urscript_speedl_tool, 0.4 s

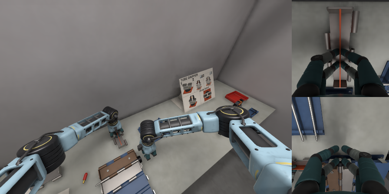R 10 612 235, 0 100 0, 49 0 -87, 4, tips 19 -10 131, 19 10 131, -19 10 131, -19 -10 131. L -202 682 385, 0 100 0, 87 0 49, 0, tips 19 6 130, 19 -7 131, -19 -7 130, -19 6 130. Base. Camera 710, 0 66 75, 100 0 0

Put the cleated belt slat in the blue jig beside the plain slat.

speedl(in_tool([-0.003, -0.001, -0.052, 0.00, 0.00, 0.00]), a=5) # right
rq_move(244) # right
set_thumb([0.000, 0.000, 0.000]) # right
set_index([0.000, 0.000, 0.000]) # right
set_middle([0.000, 0.000, 0.000]) # right
set_ring([0.000, 0.000, 0.000]) # right
speedl(in_tool([-0.001, -0.001, -0.061, 0.00, 0.00, 0.00]), a=5) # left
rq_move(255) # left
set_thumb([0.000, 0.000, 0.000]) # left
set_index([0.000, 0.000, 0.000]) # left
set_middle([0.000, 0.000, 0.000]) # left
set_ring([0.000, 0.000, 0.000]) # left
set_base([0.000, 0.000, 0.000])
